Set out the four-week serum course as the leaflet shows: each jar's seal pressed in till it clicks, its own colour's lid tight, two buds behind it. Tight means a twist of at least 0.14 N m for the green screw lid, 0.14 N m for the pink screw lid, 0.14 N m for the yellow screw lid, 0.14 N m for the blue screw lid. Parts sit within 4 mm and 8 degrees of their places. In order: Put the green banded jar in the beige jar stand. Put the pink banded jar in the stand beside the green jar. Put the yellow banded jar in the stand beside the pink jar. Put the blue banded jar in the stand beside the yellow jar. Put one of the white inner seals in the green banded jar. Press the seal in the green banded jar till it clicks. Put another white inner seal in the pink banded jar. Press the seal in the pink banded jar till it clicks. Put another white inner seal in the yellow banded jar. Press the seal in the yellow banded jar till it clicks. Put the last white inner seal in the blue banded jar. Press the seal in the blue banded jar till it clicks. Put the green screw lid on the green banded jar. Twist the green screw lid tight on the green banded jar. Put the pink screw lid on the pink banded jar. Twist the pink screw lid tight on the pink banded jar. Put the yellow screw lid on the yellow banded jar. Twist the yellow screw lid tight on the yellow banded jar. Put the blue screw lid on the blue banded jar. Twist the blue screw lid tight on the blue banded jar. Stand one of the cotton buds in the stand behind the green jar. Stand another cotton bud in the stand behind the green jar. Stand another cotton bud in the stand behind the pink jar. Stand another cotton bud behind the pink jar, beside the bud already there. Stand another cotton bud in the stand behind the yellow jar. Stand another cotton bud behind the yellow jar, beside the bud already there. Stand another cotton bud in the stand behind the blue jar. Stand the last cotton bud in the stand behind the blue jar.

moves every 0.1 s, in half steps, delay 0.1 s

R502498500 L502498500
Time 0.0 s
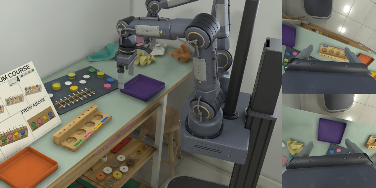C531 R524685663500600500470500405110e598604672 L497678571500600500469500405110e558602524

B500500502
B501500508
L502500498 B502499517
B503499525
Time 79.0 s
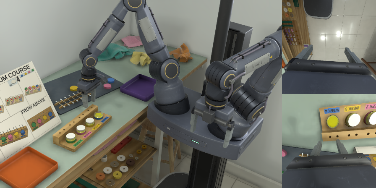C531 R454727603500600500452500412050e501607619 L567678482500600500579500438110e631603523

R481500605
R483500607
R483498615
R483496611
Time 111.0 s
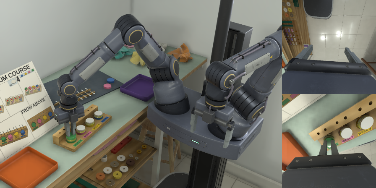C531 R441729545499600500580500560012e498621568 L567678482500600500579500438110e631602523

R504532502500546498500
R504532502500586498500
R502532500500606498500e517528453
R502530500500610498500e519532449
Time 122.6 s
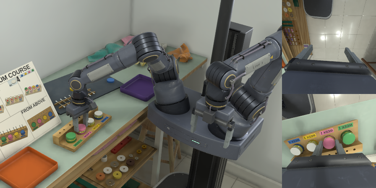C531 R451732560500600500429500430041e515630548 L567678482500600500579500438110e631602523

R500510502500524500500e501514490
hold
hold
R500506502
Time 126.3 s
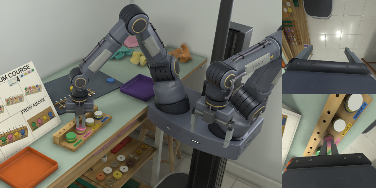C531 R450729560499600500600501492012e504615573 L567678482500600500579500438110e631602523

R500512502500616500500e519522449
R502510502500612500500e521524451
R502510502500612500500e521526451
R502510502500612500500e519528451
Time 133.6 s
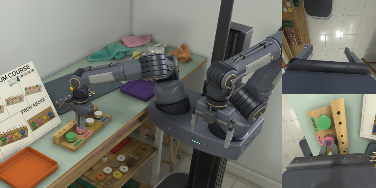C531 R450730559499600500422499562012e520643538 L567678482500600500579501438110e631602523

R502526502
R502508504500502498500
R501488512500500498540
R496478538500488500540
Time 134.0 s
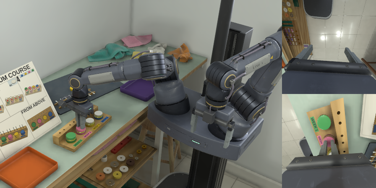C531 R451730559500600500422500562012e520642538 L567678482500600500579500438110e631603523

R490474561500474500540
R483484577500468500540e458476525
R477496583500464500540e448482529
R476500587500464500529e442480536
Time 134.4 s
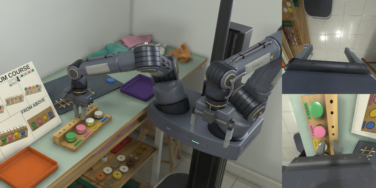C531 R448726573500600500411500546033e515637543 L567677482500600500579500438110e631603523

R478500587500464500500e443478542
R481498585500462500500e447480545
R481498583500462500500e449482547
R480498587500464500500e447484551
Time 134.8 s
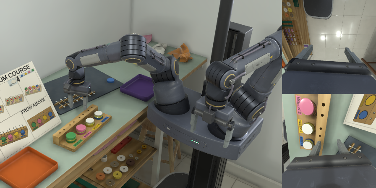C531 R443726591500600500402500519055e503632552 L567678482500600500579500438110e631602523

R480500593500464500500e446486555
R482500589500462500500
R483498583500464502500
R479494585500464502500
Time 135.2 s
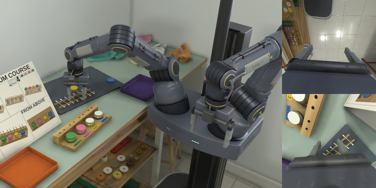C531 R439726611501600499400500491055e491629565 L567678482500600500579500438110e631602523

R476494587500464500500
R476496589502462500500
R478498587502462500500e458508557
R480498587500462500500e462510560
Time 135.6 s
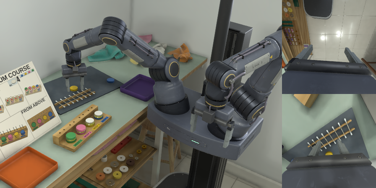C531 R434725630500600500407500464055e482627579 L567678482500600500579500438110e631602523

R483500583500464500500e466510562
R483502577500464502500e470512558
R484506569500466502500
R491524548500478500500
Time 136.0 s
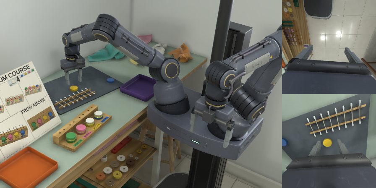C531 R430725647500600500420500440055e474630593 L567678482500600500579500438110e631602523

R498538526500490500500
R499534510
R500518504
R502506500
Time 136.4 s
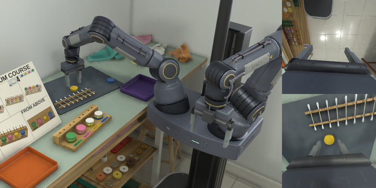C531 R428732653501600500425500434055e469635599 L567678482500600500579500438110e631602523

hold
hold
hold
R500512500
R500524500
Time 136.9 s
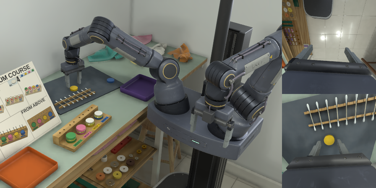C531 R429733652501600500425500434055e469635599 L567678482500600500579500438110e631602523

R500524500
R502518500
R504512500
R504506500
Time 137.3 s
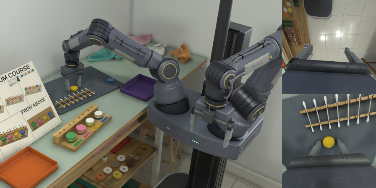C531 R428738652501600500425500434055e467638599 L567678482500600500579500438110e631602523

R502504500
R502504500
hold
R502502500500500500476
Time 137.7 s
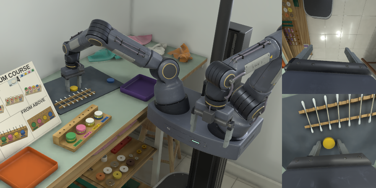C531 R428739652500600500425500434055e467638599 L567678482500600500579500438110e631602523

hold
hold
hold
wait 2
R502498500
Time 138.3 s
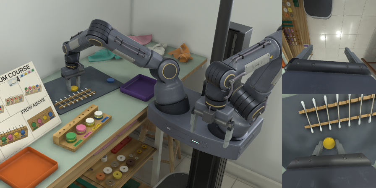C531 R428739652501600500425500434041e467638599 L567678482500600500579500438110e631602523

R502480498
R504456492e517476485
R512438477500494502500e532462476
R519434459500486500500e544450471
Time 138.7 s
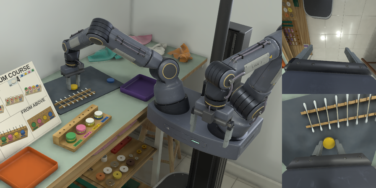C531 R429735651501600500425500434041e469636598 L566678482500600500579500438110e631602523

R528452438500476500500e552448465
R533472420500468500500
R538484410500466500500
R538488408500466498500
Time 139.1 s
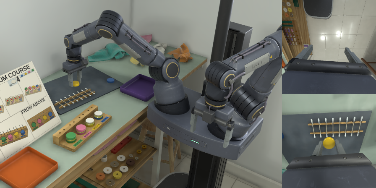C531 R434724636500600500439500420041e483622589 L567678482500600500579500438110e631603523

R540490404500464498500
R542488404500466500500e563468462
R542484404500468500500
R540484402500466500500
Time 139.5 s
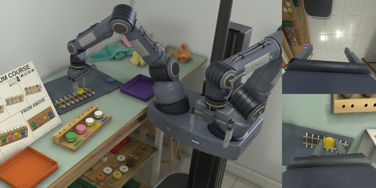C531 R443722615500600500462500408041e497614581 L567678482500600500579500438110e631602523

R538484404500466500500
R534484404500466500500
R534488406500466498500e552490473
R538490408498466498500e550494475
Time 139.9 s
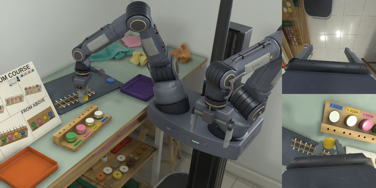C531 R450718593500600501487501401041e510611575 L567678482500600500579500438110e631602523

R538494412498466500500
R535498418498468500500
R525516448500480500500
R513532477
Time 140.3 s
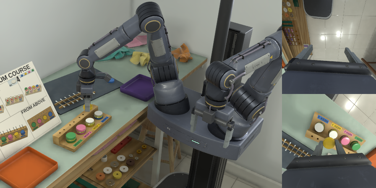C531 R457718577500600500509500400041e517610572 L567678482500600500579500438110e631603523

R506530496
R502518502
hold
hold
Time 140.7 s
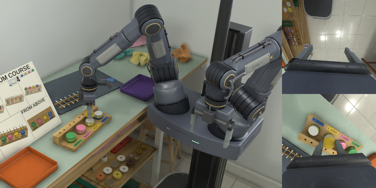C531 R458724574500600501512501401041e516612570 L567678482500600500579500438110e631602523

hold
R502514504
R500528504500498500500
R498530504
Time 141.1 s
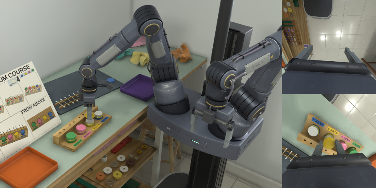C531 R458727574500600501513501401041e513613569 L567678482500600500579500438110e631603523

R498524502
R500516500
R502512502
R502512502
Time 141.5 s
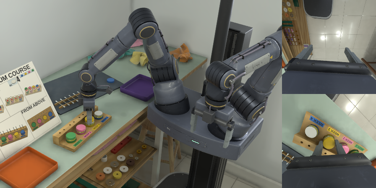C531 R458731574500600500513500401041e511614568 L567678482500600500579500438110e631602523

R502516500500508500500
R500516502500546500500e500522468
R502508502500584500500e513528451
R500508502500604500500e515534447
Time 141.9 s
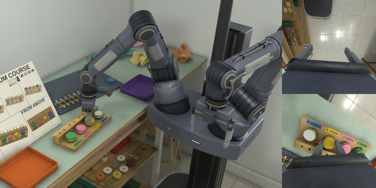C531 R458732574500600500490500400041e511616566 L567678482500600500579500438110e631602523

R500508502500608500500e515536447
R500508502500608500500e515538451
R500508502500600500500e513538457
R500506502500564500500
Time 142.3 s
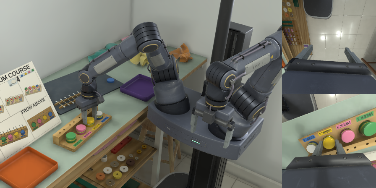C531 R458732574500600500422500437041e514622555 L567678482500600500579500438110e631602523

R500508502500524500500
hold
hold
R500502504
R500498504498500500514
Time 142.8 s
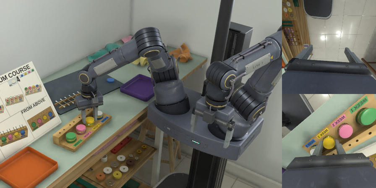C531 R458732574500600500412500453041e516626552 L567678482500600500579500438110e631603523

R502498504500500500506
hold
hold
hold
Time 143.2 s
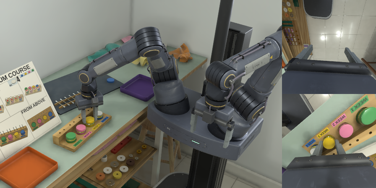C531 R458732574500600500412500453045e516625552 L567678482500600500579500438110e631603523

hold
R500496502
R498482500
R498470500498492500500
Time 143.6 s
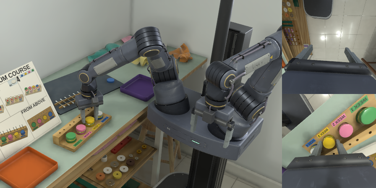C531 R458730574500600500412500453047e517625552 L567678482500600500579500438110e631603523

R500476500500454500500
R502492500500414500465e492470534
R500500500500396500500e485468541
R500500502500394500500
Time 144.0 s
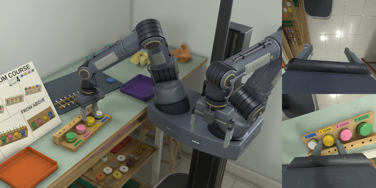C531 R458727574500600500449500414047e516618560 L567678482500600500579500438110e631602523

R500498500500394500500
R502498500500392500500e481474549
R502498502500392500500
R502498502500390500500
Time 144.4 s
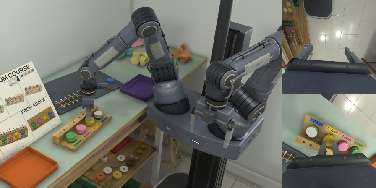C531 R458727574500600500516500401012e513613568 L567678482500600500579500438110e631602523

R500500502500392500500e479484547
R500500502500392500500
R502500502500394500500
R502498502500392500500
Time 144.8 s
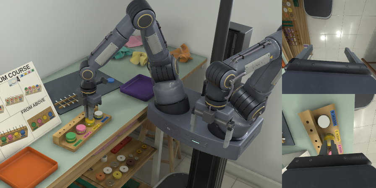C531 R457728574500600500583500445012e508609579 L567678482500600500579500438110e631602523

R502498502500394500500e484494537
R502500502500400500500
R502504500500438500500
R502508500500478500500
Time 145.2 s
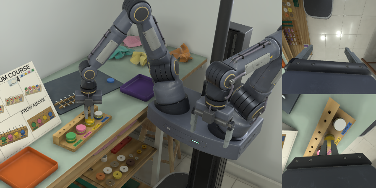C531 R457728574500600500598500519012e504608589 L567678482500600500579500438110e631602523

R502510500
R502508500
R502510500
R502514500500510500500
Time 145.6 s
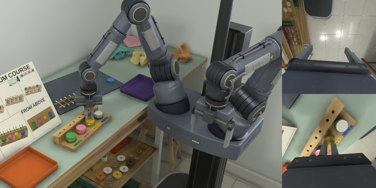C531 R457729574500600501598500521012e503608589 L567678482500600500579500438110e631602523

R502516500500548500500
R502514500500588500500
R502514502500610500500e513514447
R502514502498614500500e516516443
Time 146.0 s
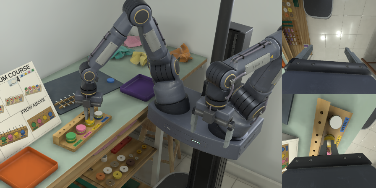C531 R457729574500600501597500478012e504609585 L567678482500600500579500438110e631602523

R502514500500614500500
R500514500500612500500
R500514500500614500500
R500514500498614500500
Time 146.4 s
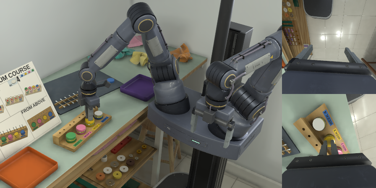C531 R458729574500600501548501413012e509611574 L567678482500600500579500438110e631602523

R500514498500612500500e516532441
R500514498500614500500e518538435
R500514498500614502500e516538441
R500514498500612502500e514538445
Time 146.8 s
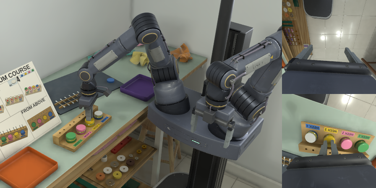C531 R458729574501600501467501405012e513617563 L567678482500600500579500438110e631602523

R500514498498612502500e513542447
R500514498498612502500
R498512498500614500500
R498512498500614500500
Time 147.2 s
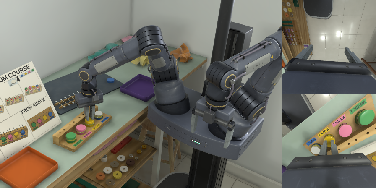C531 R458729574501600500404501471012e518627550 L567678482500600500579500438110e631602523

R498512500500612502500e509548458
R498512500500616502500e509550458
R498512500500612502500e506548464
R496510500500606502500e506544468
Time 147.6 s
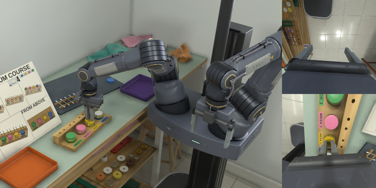C531 R458729573501600500409501542012e519633544 L567678482500600500579500438110e631602523

R496502502500566502500
R496494504500526502500
R498492502
hold
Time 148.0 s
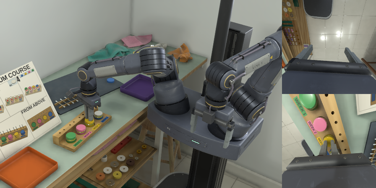C531 R458729573500600500433500574012e521638540 L567678482500600500579500438110e631602523

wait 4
R500500502
hold
hold
hold
R500500502500454500500
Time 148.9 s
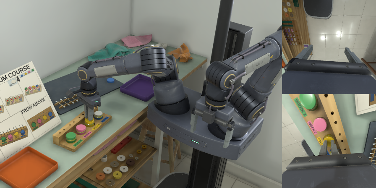C531 R458729573500600500433500574012e521638540 L567678482500600500579500438110e631602523

R500500500500406500500e492468524
R500498502500390500500
R502498502500388500500e490460533
R502498502500390500500
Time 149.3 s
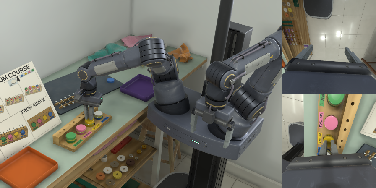C531 R458729574500600500400500507012e519630547 L567678482500600500579500438110e631602523

R502498502500390500500e488462537
R502500502500392500500
R502500500500388500500
R500498500500388500500e483466547
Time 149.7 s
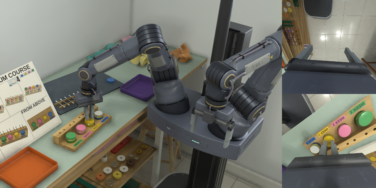C531 R458729574500600500421500439012e517623553 L567678482500600500579500438110e631602523

R500498502500390500500
R502498502500392500500
R502498502500388500500
R502498502500388500500e481478549
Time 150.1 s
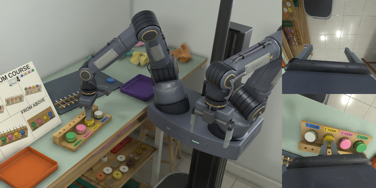C531 R458728574500600500502500400012e512614568 L567678482500600500579500438110e631602523

R500498502500388500500
R500498502500388500500
R500498502500388500500
R502498502500390500500e481488543
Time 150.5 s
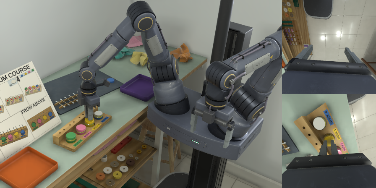C531 R457728574500600500576500435012e508610579 L567678482500600500579500438110e631602523

R502498502500390500500
R502500502500392500500
R502500502500400502500
R500502500500436502500
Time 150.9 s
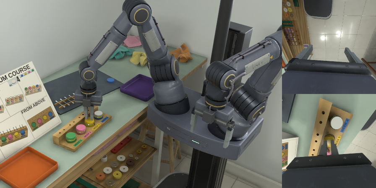C531 R457728574500600500600500501012e504608587 L567678482500600500579500438110e631602523

R502504498
R502510500
R504512500500500500500
R502520502
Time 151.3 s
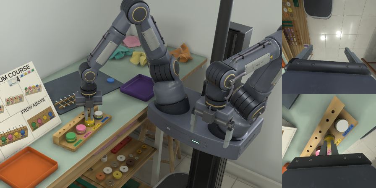C531 R457729574499600500598501520012e503608589 L567678482500600500579500438110e631602523

R500530502500508500500
R502532502500548498500e493520459
R502534502500590498500
R502534502500606498500
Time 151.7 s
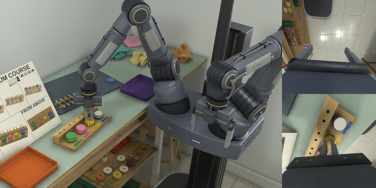C531 R457730574499600500600501497012e503609587 L567678482499600500579501438110e631602523

R502534502500612498500
R502534502500614498500e506528434
R502534500502616498500
R502534500502614498500
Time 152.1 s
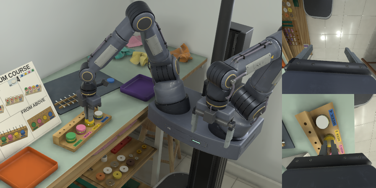C531 R457730574500600500566500425012e507611577 L567678482499600500579501438110e631602523

R502532500500614500500
R502532500500612500500
R502532500500614500500e506542436
R502532500500614500500e506546434
